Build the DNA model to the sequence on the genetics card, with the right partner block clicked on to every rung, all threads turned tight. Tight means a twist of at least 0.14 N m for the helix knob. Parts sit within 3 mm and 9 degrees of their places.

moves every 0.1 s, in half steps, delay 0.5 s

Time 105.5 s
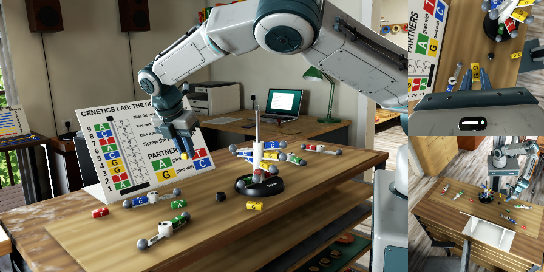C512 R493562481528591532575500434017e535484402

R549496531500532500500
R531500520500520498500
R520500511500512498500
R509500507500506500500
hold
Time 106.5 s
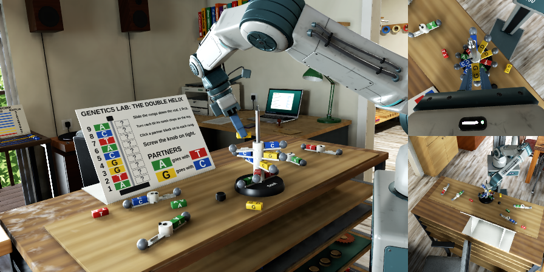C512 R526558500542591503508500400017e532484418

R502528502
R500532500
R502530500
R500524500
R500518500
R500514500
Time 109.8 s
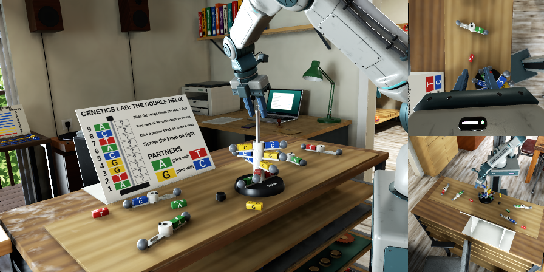C512 R546549529521593530582500443036e553461432

R560584550494446501500
R558588548496448499500
R546578540496456499500
R533560530496468499500
R521538517498480500500
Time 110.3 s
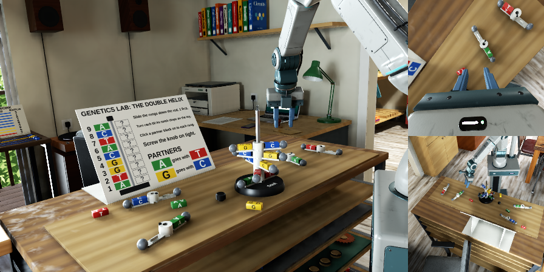C512 R567565544500595530600500502036e572455457

R512524510500488500500
R507512505500494500500
R502506502
hold
hold
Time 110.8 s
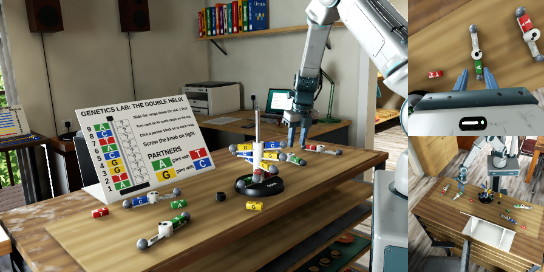C512 R578583553491597524593500536036e585462478

R500516498
R499532496
R500546498
R500550500
R500542500
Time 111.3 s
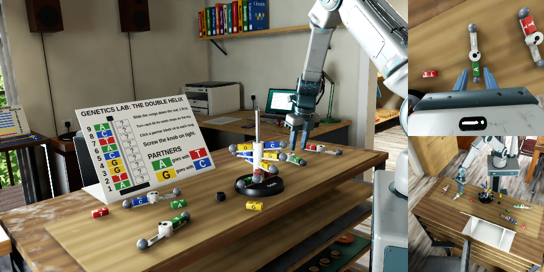C512 R578584554490597524592500539036e586463480

R500528500
R500514500
hold
hold
R500498500500500500464
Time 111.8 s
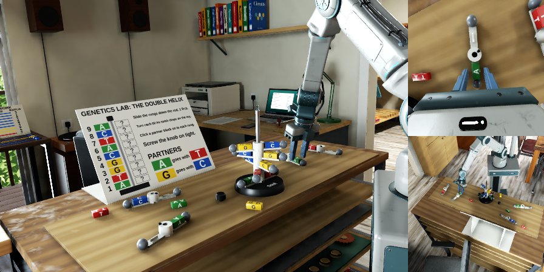C512 R578596554490597524592500538036e587468486

hold
hold
hold
hold
hold
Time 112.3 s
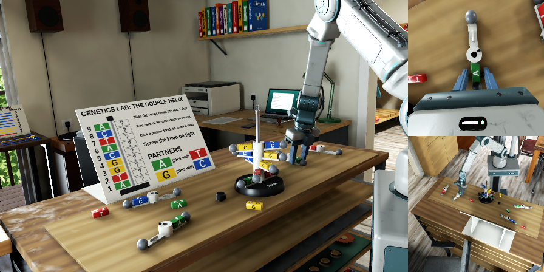C512 R578597554490597524592500538019e587469487

R500486498
R497468496500498500500
R488442490500486500500
R477426481500470500500
R461420467500448500500
R447420455500430500500
R440418450500424498500
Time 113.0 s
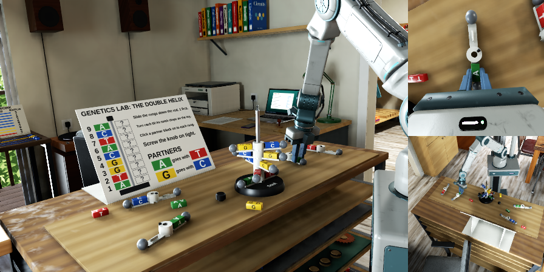C512 R578594553490597524592500539017e587467485

R438416448498422498500
R436414449498422500500
R438414450500422500500
R438412450500422500500
R438414450498422500500
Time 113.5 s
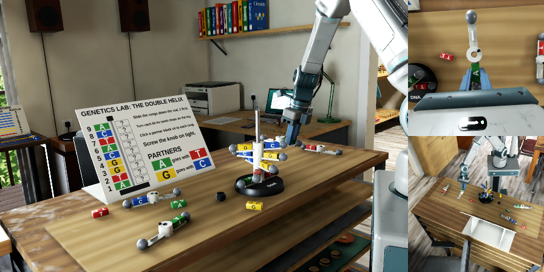C512 R567573544480597517563499578017e593455472

R438414450498422500500
R440416452500424500500
R445424456500432500500
R454436462498444500500
R466452473498458500500
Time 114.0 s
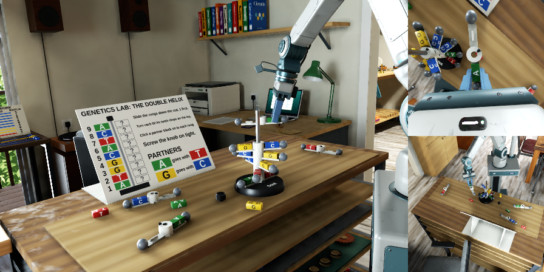C512 R551550531474597499496500600017e597448462

R475468481500470500500
R484480488500482500500
R491488493500488500500
R495494497
hold
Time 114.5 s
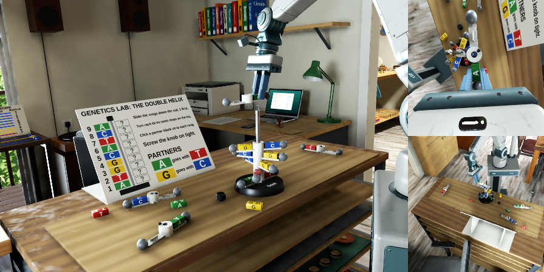C512 R538532520479597485443500582017e596447459

hold
hold
hold
R510502488
R521502475498500500500
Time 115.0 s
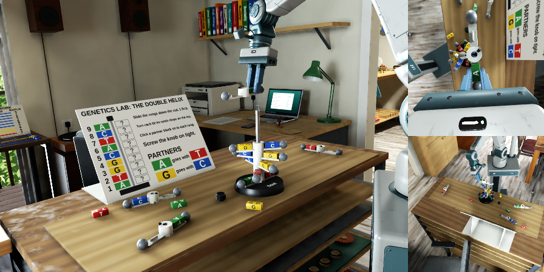C512 R535529518481597483434500576017e596447459

R527502466
R529504461
R527510462
R525514466498500502500
R515522482
R505526495
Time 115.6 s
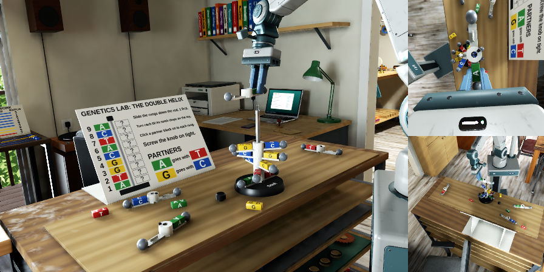C512 R539529514480597483435500576017e598445455

R500530500
R500530500
R500526500
R500522500
R500514500
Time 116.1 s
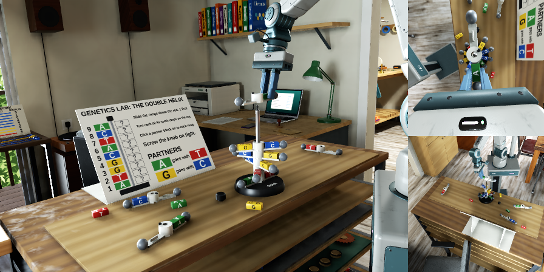C512 R544534508479596482435500576017e601443450

hold
R500500500
hold
R500504500
R500520500
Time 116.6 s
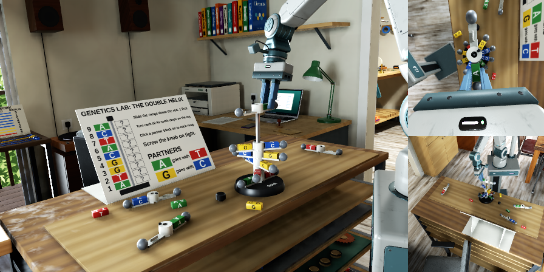C512 R544540508479596482435500576017e600444452

R500540500
R500564502
R500578502
R500570500
R500552500
R500532500502500500500
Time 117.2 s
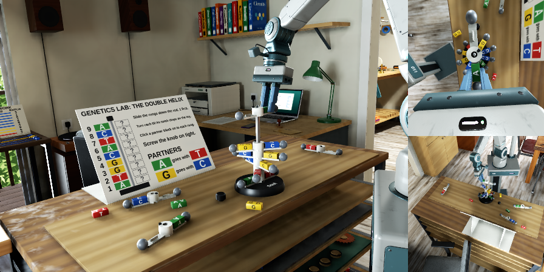C512 R544545507479596482435500576017e599445454

R500522500
hold
hold
hold
R500502500500500500519
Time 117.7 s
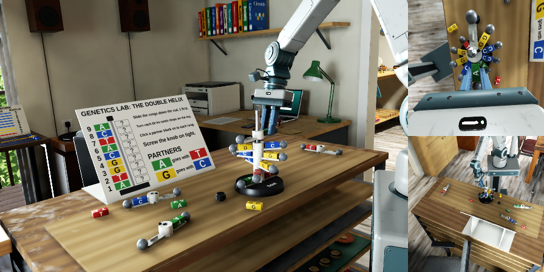C512 R544560508479596482435500576017e596448462

hold
hold
hold
R502490502
R507478507
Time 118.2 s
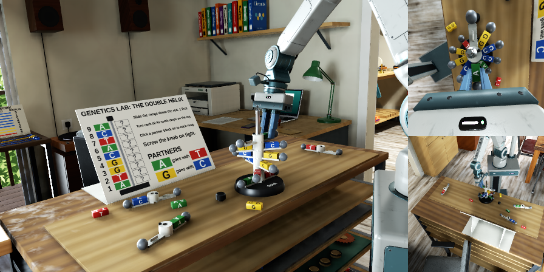C512 R544562507480596482435500576036e596449462

R502464512
R489454520498498500500
R457456522498496502500
R419472526497494505500
R387490517495494505500
R371504501495496505500e434538534
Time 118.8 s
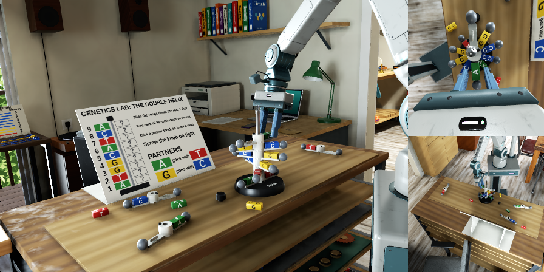C512 R545559508480596482435500576036e597448461

R368514479497500505500
R369522463497502505500
R376532453497504505500
R379538449497506505500
R382540442499508504500
